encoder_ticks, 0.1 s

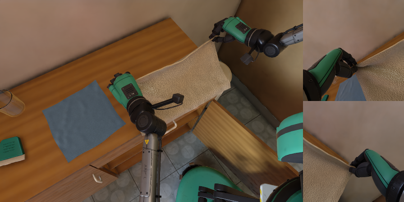R joints 26 144 -85 131 128 45 -1, 271 -618 964, 45 -31 -84, 68 -49 55, 0, tips 16 40 125, 21 52 126, 2 51 125, -12 47 121, -28 49 109. L joints 83 -12 -86 68 17 -39 62, 537 -332 970, 39 -38 -84, -59 59 -55, 1, tips 16 -41 123, 21 -57 125, 4 -56 125, -12 -51 122, -27 -53 110. Torso joints 233. Camera 372 -41 1518, 11 -42 -90, -97 -24 -1
2342,3689,1083,3539,3503,2557,2037,0,16,40,125,21,52,126,2,51,125,-12,47,121,-28,49,109,2993,1915,1067,2823,2244,1600,2757,1,16,-41,123,21,-57,125,4,-56,125,-12,-51,122,-27,-53,110,233

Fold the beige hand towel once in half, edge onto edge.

2323,3699,1129,3527,3559,2512,2031,0,19,74,107,19,31,117,4,41,120,-12,47,121,-28,49,109,3032,1891,1073,2777,2341,1600,2697,0,19,-68,109,20,-39,118,5,-49,121,-12,-51,122,-27,-53,110,233
